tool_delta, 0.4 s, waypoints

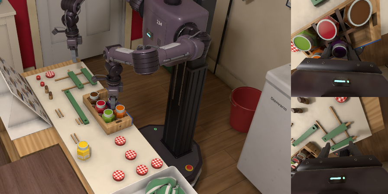R -291 1143 1664, 9 98 -15, -4 16 99, 62. L -74 1204 1390, 0 100 1, -4 -1 100, 50. Base. Camera 1280, 4 64 77, 100 -7 0

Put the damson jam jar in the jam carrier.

R500500500 L500500501500500500511 B500500500
